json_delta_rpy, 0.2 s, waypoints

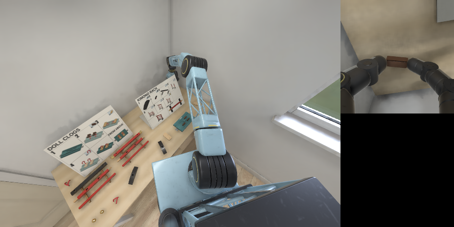R 961 -113 53, 2 -5 -100, -28 96 -5, 29, tips 0 -28 176, 30 102 173, 0 25 178, -30 102 173. Base. Camera 11 183 906, 56 -16 -81, -27 -96 0

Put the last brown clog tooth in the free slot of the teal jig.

{"arm": {"position": {"x": -5.1, "y": 3.2, "z": 38.0}, "rotation": {"roll": 0.8, "pitch": 0.2, "yaw": 0.9}, "grip": 0.09, "thumb": {"thumb_x": 0.0, "thumb_y": 5.3, "thumb_z": -1.3}, "index": {"index_x": 0.0, "index_y": -3.3, "index_z": 1.4}, "middle": {"middle_x": 0.0, "middle_y": -8.1, "middle_z": -2.1}, "ring": {"ring_x": 0.0, "ring_y": -3.8, "ring_z": 1.9}}, "base": {"forward": 0.1, "left": 0.0, "turn_left": 0.0}}
